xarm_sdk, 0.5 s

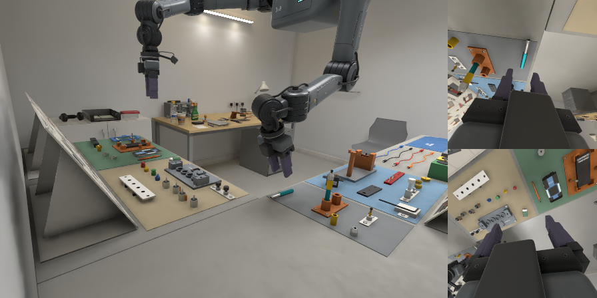R 577 -161 286, 0 0 -100, 0 -100 0, 94. L 258 268 95, -41 -8 -91, 19 -98 0, 40. Base. Camera 719 844 360, -40 -87 -28, -91 40 4
right.set_servo_cartesian([577.3, -160.8, 286.2, -180.0, 0.0, 0.0])
right.set_gripper_position(850)
left.set_servo_cartesian([257.6, 267.9, 95.4, -180.0, 24.4, 11.0])
left.set_gripper_position(364)
base.move(0.0, 0.0, 0.0)

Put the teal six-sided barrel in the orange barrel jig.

right.set_servo_cartesian([577.0, -160.7, 286.2, -180.0, 0.1, 0.0])
left.set_servo_cartesian([239.9, 259.7, 55.5, -180.4, 44.2, 11.2])
left.set_gripper_position(345)
